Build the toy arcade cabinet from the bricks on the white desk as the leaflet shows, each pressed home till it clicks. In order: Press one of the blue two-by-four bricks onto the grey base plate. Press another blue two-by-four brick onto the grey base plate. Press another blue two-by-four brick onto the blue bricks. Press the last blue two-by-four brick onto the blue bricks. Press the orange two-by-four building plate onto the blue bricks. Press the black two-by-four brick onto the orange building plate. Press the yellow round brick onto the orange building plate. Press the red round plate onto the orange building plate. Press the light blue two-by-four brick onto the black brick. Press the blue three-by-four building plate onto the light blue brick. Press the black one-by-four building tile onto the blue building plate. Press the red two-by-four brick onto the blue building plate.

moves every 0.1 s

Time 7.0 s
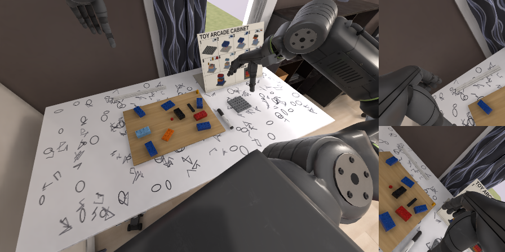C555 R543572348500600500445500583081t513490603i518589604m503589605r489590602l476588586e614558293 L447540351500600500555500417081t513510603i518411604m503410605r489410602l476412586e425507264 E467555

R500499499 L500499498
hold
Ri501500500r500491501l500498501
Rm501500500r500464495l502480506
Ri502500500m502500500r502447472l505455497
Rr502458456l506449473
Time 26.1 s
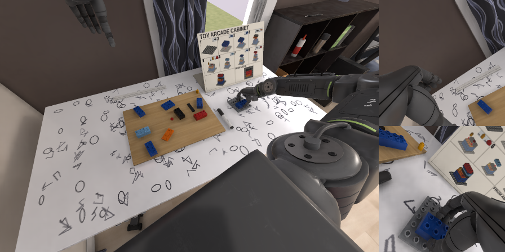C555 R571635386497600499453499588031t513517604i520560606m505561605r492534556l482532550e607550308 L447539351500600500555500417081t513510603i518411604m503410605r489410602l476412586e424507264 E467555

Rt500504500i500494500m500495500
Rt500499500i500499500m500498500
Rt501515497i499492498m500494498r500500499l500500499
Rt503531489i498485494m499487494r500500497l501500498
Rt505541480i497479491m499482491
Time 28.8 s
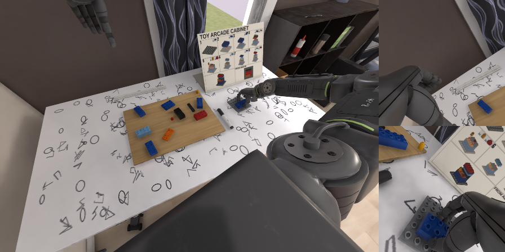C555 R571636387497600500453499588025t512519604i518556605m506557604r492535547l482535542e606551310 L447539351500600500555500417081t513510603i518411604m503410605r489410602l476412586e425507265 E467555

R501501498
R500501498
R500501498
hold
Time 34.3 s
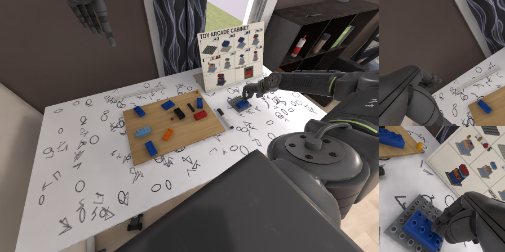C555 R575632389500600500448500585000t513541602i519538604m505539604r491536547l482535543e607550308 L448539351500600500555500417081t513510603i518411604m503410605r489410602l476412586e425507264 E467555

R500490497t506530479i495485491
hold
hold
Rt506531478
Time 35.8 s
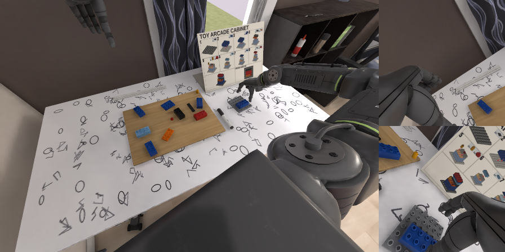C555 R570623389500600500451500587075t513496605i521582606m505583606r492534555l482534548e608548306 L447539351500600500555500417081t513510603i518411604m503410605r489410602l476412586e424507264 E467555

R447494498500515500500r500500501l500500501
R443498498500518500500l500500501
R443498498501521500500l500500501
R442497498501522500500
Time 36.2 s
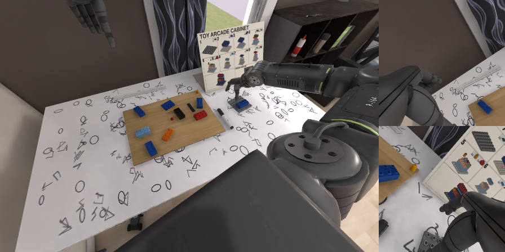C555 R552622388501600499468501595078t513493604i520582606m505585605r492534555l482533549e604551312 L447539351500600500555500417081t513510603i518411604m503410605r489410602l476412586e425507264 E467555

R441497498501522500500e473515532
R441498498501520500500l500499501
R442498499501517500500
R446500500501513500500e463513532
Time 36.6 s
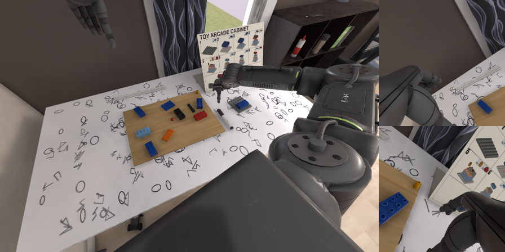C555 R533623388500600499491501600078t513493604i519582606m505585605r492534555l482533550e595557322 L447540351500600500555500417081t513510603i518411604m503410605r489410602l476412586e424507264 E467555

R450501501501509501500
R457506500
R465513499500502500500
R475519497
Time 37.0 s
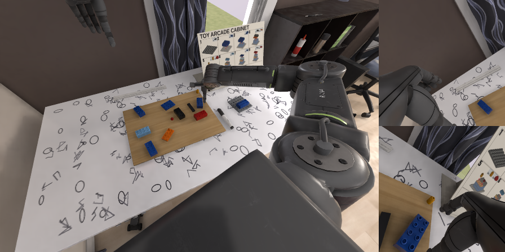C555 R518623388500600500499500600078t513493604i519582606m505585605r492534555l482533550e584560330 L448539350500600500555500417081t513510603i518411604m503410605r489410602l476412586e425507264 E467555

R484522498
R491522497
R496521497
R499517497
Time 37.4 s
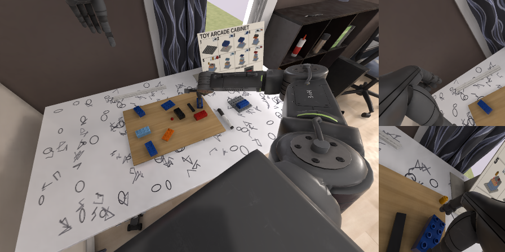C555 R514631388500600499499501600078t513493604i519582606m505585605r492534555l482533550e579563332 L448539350500600500555500417081t513510603i518411604m503410605r489410602l476412586e425507264 E467555

R500513498
R500508499
R500504499
hold
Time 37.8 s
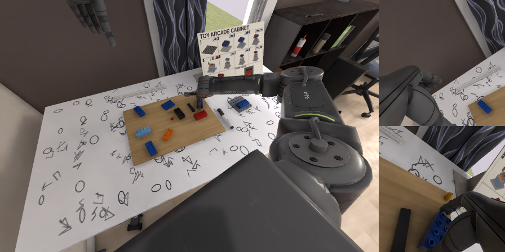C555 R514635388500600500499500600078t513493604i519582606m505585605r492534555l482533550e578565332 L448539350500600500555500417081t513510603i518411604m503410605r489410602l476412586e425507264 E467555

hold
hold
Rt500503500m500497500
Rt500505500i500501499m500494500
Rt500505500i500501499
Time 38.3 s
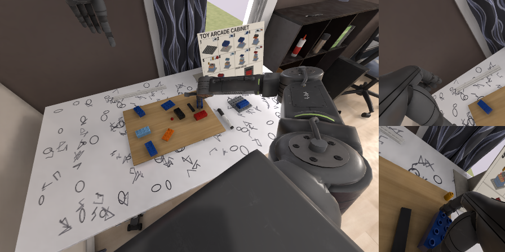C555 R514635387500600500499500600071t513497605i519581607m505581605r492534555l482533550e578565332 L448539350500600500555500417081t513510603i518411604m503410605r489410602l476412586e425507264 E467555

Rt500505500i500501499m500494500
Rt500505500i501502498m500495500
Rt500505500m500495500
Rt500505500i500507498m500495500
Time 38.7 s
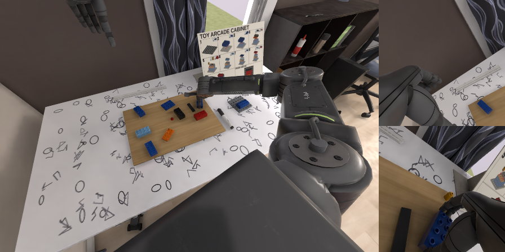C555 R514635387500600500499500600064t513502604i520581606m505576605r492534555l482533550e578565332 L448539350500600500555500417081t513510603i518411604m503410605r489410602l476412586e425507264 E467555

Rt500506500i500501500m500497500
R500499499t501522499i499489502m500489499r500500498l501501498
Rt502538493i499479502m500481497
Rt502542490i499479501m499476495r500500497l501500498
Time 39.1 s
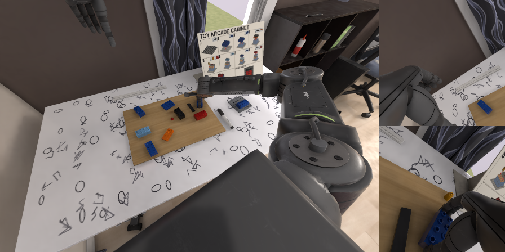C555 R514635388500600500499500600058t514507605i520577607m505576605r492534553l482533548e578565332 L448539350500600500555500417081t513510603i518411604m503410605r489410602l476412586e425507264 E467555

Rt502542488i499481500m499474494l500500498
Ri499481499m499473494r500500498l500500498
Rr500500498l500500498
Rr500500498l500500498
hold
Rr500500498l500501498
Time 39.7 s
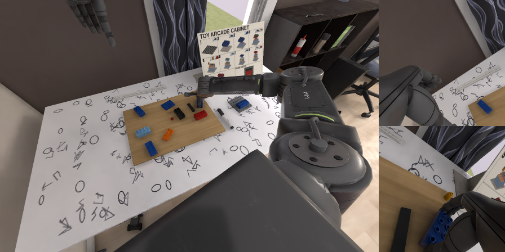C555 R514635388500600500499500600057t514507605i519577606m504576605r492534550l482533545e578565332 L448539350500600500555500417081t513510603i518411604m503410605r489410602l476412586e425507264 E467555

R500497499
R500493499
R500487499r500501498l500501499
R502480498500501500500
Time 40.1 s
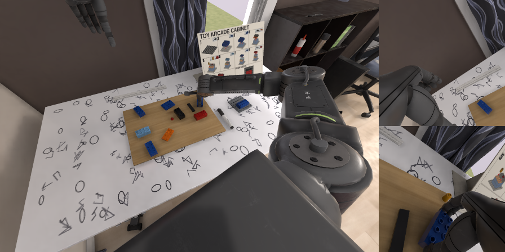C555 R514633387500600500499500600057t514507605i519577606m504576605r492534548l482535543e579564332 L448539350500600500555500417081t513510603i518411604m503410605r489410602l476412586e425507264 E467555

R507475499500504500500
R517474502500510500500t501542487r500501499
R526478503500515500500
R533485503500519500500
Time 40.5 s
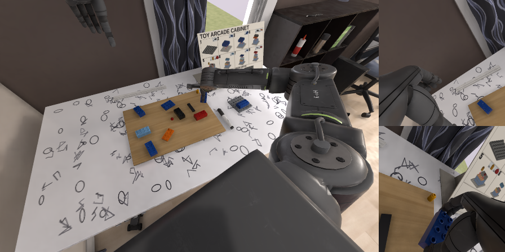C555 R520625388500600500511500599057t513506605i519577606m504576605r492535547l482535543e582561331 L448539350500600500555500417081t513510603i518411604m503410605r489410602l476412586e425507264 E467555

R534491502500521500500
R533496502500521500500
R531498502500522500500
R529499502500522500500
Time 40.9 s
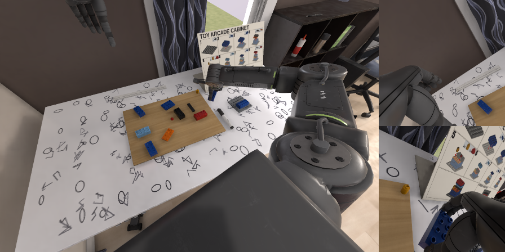C555 R531624390499600500535501594057t512506605i519577606m504576605r492535547l482535543e586560329 L448539350500600500555500417081t513510603i518411604m503410605r489410602l476412586e425507264 E467555

R529499501500522500500e502496499
R529499503500521500500
R530499504500521500500
R529499504500521500500e499490502
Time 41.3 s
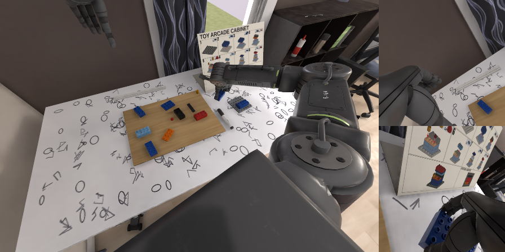C555 R540624391498600500557501582057t512506605i519577606m504576605r492535547l482535543e587559328 L448540350500600500555500417081t513510603i518411604m503410605r489410602l476412586e425507264 E467555

R530499503500522499500e498485503
R532499503500522499500e499482503
R535500503500521500500e500485502
R537499503500520500500
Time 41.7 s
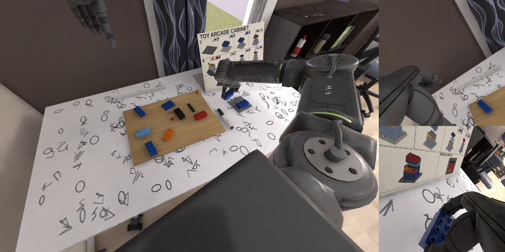C555 R551625392498600500575501566057t512506605i519577606m504576605r492535547l482535543e587554328 L447539350500600500555500417081t513510603i518411604m503410605r489410602l476412586e425507264 E467555

R538500503500517500500e505492497
R537503502
R532507502501505499500
R524512501
